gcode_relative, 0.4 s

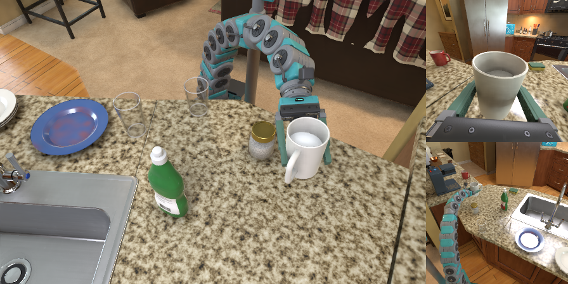R 539 525 1065, 83 48 -27, 48 -87 -7, 73. Camera 937 556 1570, -53 -34 -78, -50 87 -3

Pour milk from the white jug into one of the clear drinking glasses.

G91 G1 X-48.0 Y-73.8 Z25.4 A5.8 B3.3 C-0.1 S63.4
